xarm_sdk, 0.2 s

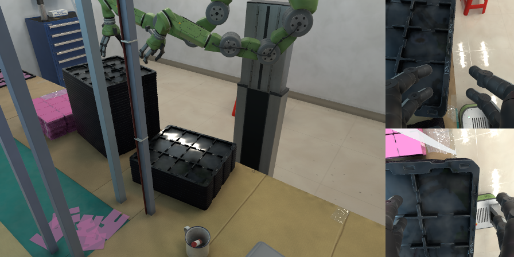R 357 -706 444, 0 0 -100, -99 17 0, 126, tips 18 -74 147, 18 74 147, -18 74 147, -18 -74 146. L 343 -440 456, -5 -57 -82, -100 9 0, 51, tips 18 34 147, 18 -33 147, -18 -33 147, -18 33 147. Camera 1340 605 909, -67 -52 -53, -61 79 -1
right.set_servo_cartesian([356.5, -705.8, 444.2, -180.0, 0.1, -99.6])
right.set_gripper_position(850)
right.move_thumb(18.1, -74.0, 146.7)
right.move_index(18.4, 73.7, 146.8)
right.move_middle(-18.4, 73.8, 146.8)
right.move_ring(-18.4, -73.8, 146.2)
left.set_servo_cartesian([343.3, -439.9, 456.2, -180.0, -35.0, -95.4])
left.set_gripper_position(344)
left.move_thumb(18.5, 34.0, 147.0)
left.move_index(18.4, -33.0, 147.0)
left.move_middle(-18.4, -32.8, 146.8)
left.move_ring(-18.4, 32.9, 146.6)

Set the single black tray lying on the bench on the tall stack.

right.set_servo_cartesian([332.6, -686.6, 473.5, -180.1, 0.3, -99.6])
right.move_thumb(18.1, -74.8, 146.4)
right.move_index(18.4, 73.9, 146.7)
right.move_middle(-18.4, 73.2, 146.5)
right.move_ring(-18.4, -73.6, 146.2)
left.set_servo_cartesian([319.5, -420.9, 486.0, -180.1, -34.8, -95.5])
left.set_gripper_position(533)
left.move_thumb(18.5, 48.5, 147.0)
left.move_index(18.4, -47.6, 147.0)
left.move_middle(-18.4, -48.4, 146.8)
left.move_ring(-18.4, 47.5, 146.6)
